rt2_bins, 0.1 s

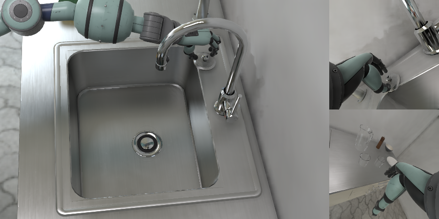R 542 8 1151, 0 0 -100, 100 0 0, 96, tips 15 -12 123, 21 106 124, 4 106 125, -13 107 122. L 552 856 950, 12 34 -93, -61 -72 -33, 34, tips 15 -22 124, 24 -70 125, 6 -71 125, -10 -40 66. Camera 945 22 2036, -28 47 -84, 79 61 8

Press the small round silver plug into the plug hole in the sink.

0 128 128 128 128 128 128 0 128 128 128 128 128 128 128 128 128 128 128 128 128 129 126 128 128 128 172 128 128 128 128 128 128 128 128 128 128 128 128
